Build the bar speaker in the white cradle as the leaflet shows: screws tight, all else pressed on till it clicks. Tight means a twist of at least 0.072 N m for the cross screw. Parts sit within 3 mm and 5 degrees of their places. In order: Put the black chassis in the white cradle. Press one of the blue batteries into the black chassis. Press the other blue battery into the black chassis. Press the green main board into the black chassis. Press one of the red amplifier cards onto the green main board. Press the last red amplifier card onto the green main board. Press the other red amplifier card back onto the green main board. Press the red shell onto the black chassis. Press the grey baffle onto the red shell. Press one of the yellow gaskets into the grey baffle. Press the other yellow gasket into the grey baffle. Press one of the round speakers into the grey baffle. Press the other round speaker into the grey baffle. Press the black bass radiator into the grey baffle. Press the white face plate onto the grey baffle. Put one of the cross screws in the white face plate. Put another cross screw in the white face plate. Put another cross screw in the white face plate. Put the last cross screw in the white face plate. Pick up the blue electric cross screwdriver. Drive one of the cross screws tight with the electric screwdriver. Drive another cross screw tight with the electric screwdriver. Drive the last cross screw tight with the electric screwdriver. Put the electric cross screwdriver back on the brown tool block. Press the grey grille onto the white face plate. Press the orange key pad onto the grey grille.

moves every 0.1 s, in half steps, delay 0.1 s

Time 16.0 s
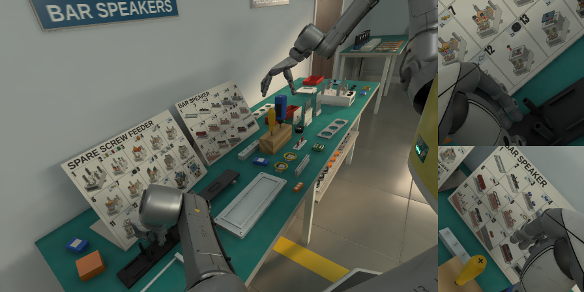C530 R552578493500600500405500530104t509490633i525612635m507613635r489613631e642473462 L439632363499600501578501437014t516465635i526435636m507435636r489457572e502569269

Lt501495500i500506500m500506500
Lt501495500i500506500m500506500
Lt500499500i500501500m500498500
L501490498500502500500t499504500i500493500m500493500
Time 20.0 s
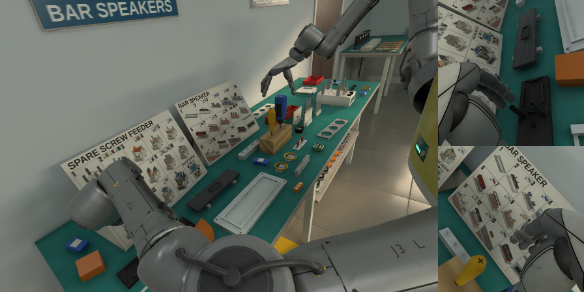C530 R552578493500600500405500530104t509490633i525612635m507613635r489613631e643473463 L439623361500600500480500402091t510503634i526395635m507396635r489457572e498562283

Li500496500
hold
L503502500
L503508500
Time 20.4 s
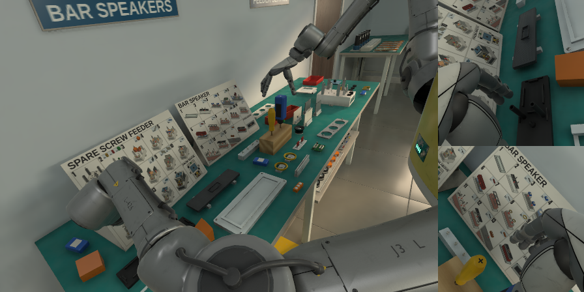C530 R552578493500600500405500530104t509490633i525612635m507613635r489613631e643473463 L439623361500600500480500402101t509508633i526389635m507390635r489457572e498562283

L504516498
L503520497500498500500
L501520498
L501520498
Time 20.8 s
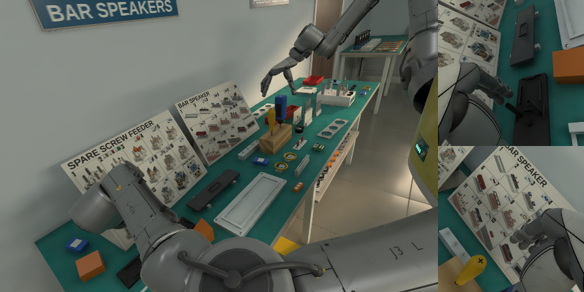C530 R552578493500600500405500530104t509490633i525612635m507613635r489613631e643473463 L439627361500600500480500402101t509508633i526389635m507390635r489457572e498564283

L503516497e498506511
L503512497e498502509
hold
hold
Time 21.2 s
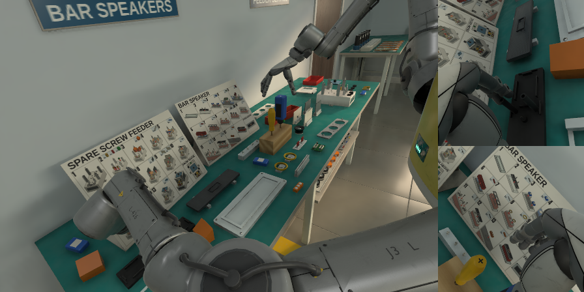C530 R552578493500600500405500530104t509490633i525612635m507613635r489613631e643473462 L439631361500600500480500402101t509508633i526389635m507390635r489457572e498565284

hold
hold
Lt500497500i500502500m500502500
Lt501494500i500505500m500505500
Lt501494500
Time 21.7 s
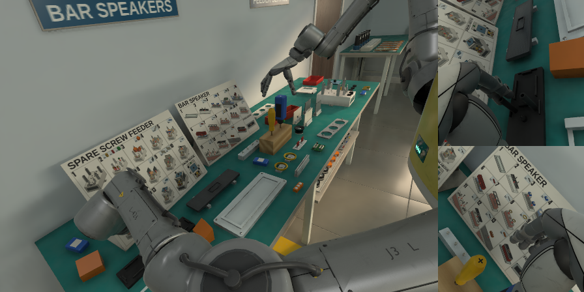C530 R552578493500600500405500530104t509490633i525612635m507613635r489613631e643473462 L439631361500600500480500402096t510504633i526393636m507392635r489457572e498565284

Lt501494500i500504500m500505500
Lt500500501i500504500m500505500
Lt500502500i500505500m500505500
Li500499500m500505500
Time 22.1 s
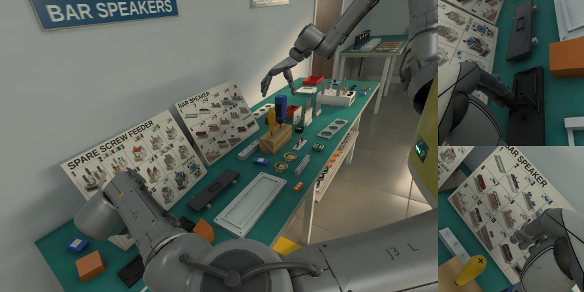C530 R552578493500600500405500530104t509490633i525612635m507613635r489613631e643473462 L439631361500600500480500402088t510503634i526398635m507399635r489457572e498565284

Lm500505500
Lt500496501i500502500m500501500
Lt500489502i499507501m500503500r500500498
Lt501482502i499510501m500506500r500500497
Lt500481501i499510501m500508500r500500497
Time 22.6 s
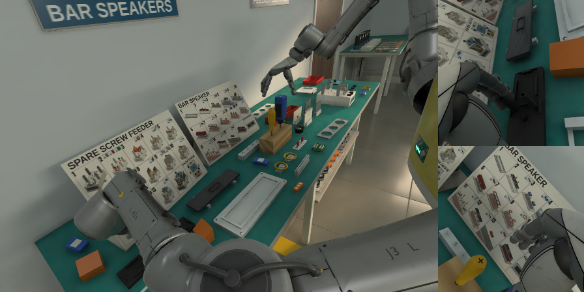C530 R552578493500600500405500530104t509490633i525612635m507613635r489613631e642473462 L439631361500600500481500402085t510501634i526398636m507402635r489457570e498565284

Lt500483501i499511501r500500497
L501494498t500485500i498513500m500505499r500500497
L501488498t500486499i498508500m501505499r500500497
L501484498t500489498i500506499m500507499r500500497
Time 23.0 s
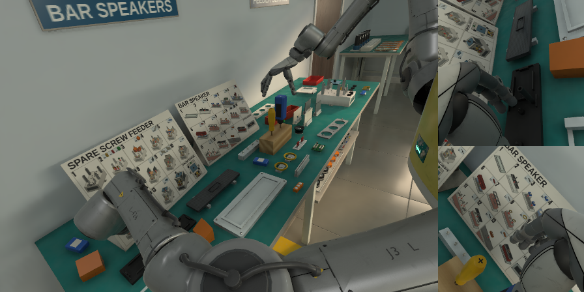C530 R552578493500600500405500530104t509490633i525612635m507613635r489613631e642473462 L439630361500600500480500402060t513485635i525410636m506410635r489457566e498564283

L504482498t500487497i500509499m500511499r500499497
L504482498t500487498i500511499m500512499r500499497
L501482498t500488498i500511499m500511499r500499497
L501484498t500490498i500510499m500509499r500499498
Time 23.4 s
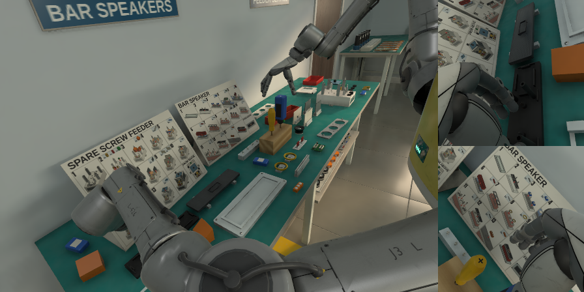C530 R552578493500600500405500530104t509490633i525612635m507613635r489613631e642473462 L439627361500600500481500402034t515471633i525421635m507422634r489456562e498563282

L501488498t500491498i500508499m500508499r500499499
L501490498t499495499i500506499m500506500r500498499
Lt499495499i500505499m500505500
Lt498509503i501497501m500496502r500502511
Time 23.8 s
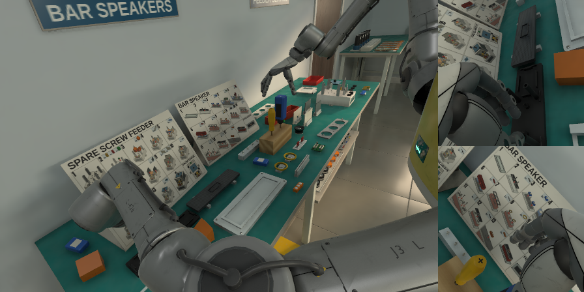C530 R552578493500600500405500530104t509490633i525612635m507613635r489613631e642473462 L439624361500600500480500402015t517462631i525431634m507432633r489454560e498562282

Lt499507503i501499502m500498502r500503511
Lt499503503i500500502m500501502
Lt500497501i500503501
Lt501495500i500506500m500505500
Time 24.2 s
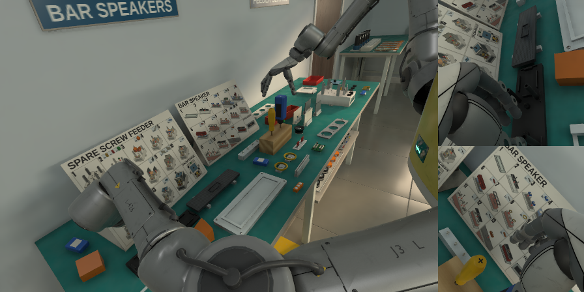C530 R552578493500600500405500530104t509490633i525612635m507613635r489613631e642473462 L439624361500600500480500402020t516468634i526430636m507431635r489457571e498562282

Lt501494500i500506500m500505500
Li500507500m500505500
Lt501496500i500506500m500505500
Lt501496500i500507500m500505500
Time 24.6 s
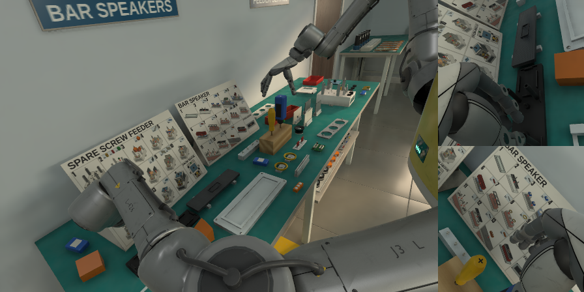C530 R552578493500600500405500530104t509490633i525612635m507613635r489613631e643473462 L439624361500600500480500402006t517461634i526439636m507438635r489457571e498562282

Lt501496500i500507499m500505500
Lt500503500i500496499m500496500
L503494500t499505500i500491500m500494500
L503490500t500501500i500496500m500498500
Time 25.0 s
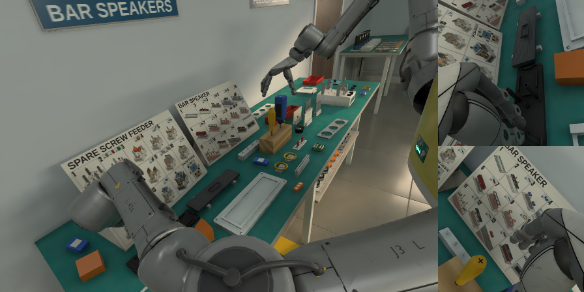C530 R552578493500600500405500530104t509490633i525612635m507613635r489613631e642473462 L439624361500600500480500402004t517461635i526441635m507439635r489457571e498562282

L501488498t500501500i500497500m500498500
L503488500t500501500i500498500m500498500
L506486502t499506500i500494500m500494500
L509488511501500498500t500501500i500499500m500499500
